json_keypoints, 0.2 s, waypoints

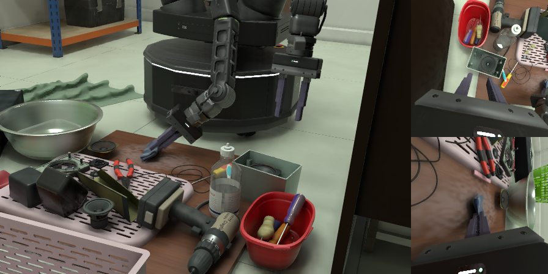R 476 -25 39, 31 -68 -67, 28 -61 74, 4. L 518 378 234, 21 -2 -98, -7 -100 0, 40. Camera 1575 596 615, -85 -35 -39, -40 92 3
{"right": {"points": [439.2, 56.3, 119.5, 472.4, -17.6, 30.1, 479.2, -32.3, 48.1]}, "left": {"points": [493.3, 379.6, 351.8, 515.9, 347.6, 234.4, 520.4, 407.7, 234.4]}}

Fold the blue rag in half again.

{"right": {"points": [438.1, 70.9, 115.9, 472.1, -3.9, 27.9, 477.7, -16.1, 42.7]}, "left": {"points": [493.4, 379.7, 351.5, 516.0, 347.6, 234.2, 520.5, 407.6, 234.1]}}
